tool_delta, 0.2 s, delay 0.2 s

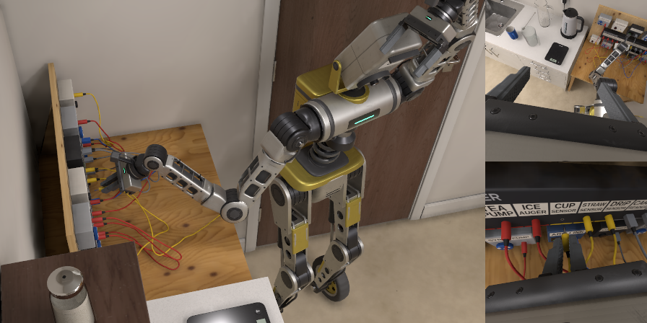R -344 1488 1332, -75 67 3, -24 -31 92, 12. L 412 911 1242, -61 67 -43, -48 12 87, 110. Base. Camera 1646, 3 71 70, 100 -5 0

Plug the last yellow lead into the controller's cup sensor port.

R509500513501499499488 L500500500
